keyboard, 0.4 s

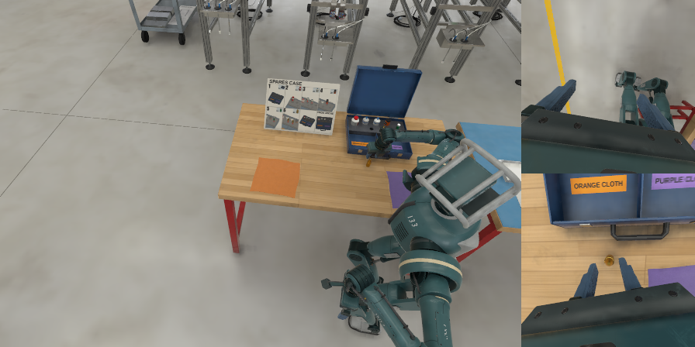R 600 1188 1055, -1 97 25, 100 0 6, 39. L 284 1055 286, 0 100 0, 31 0 95, 110. Base. Camera 1272, 0 79 62, 100 0 0

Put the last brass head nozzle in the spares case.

R> f7 s1
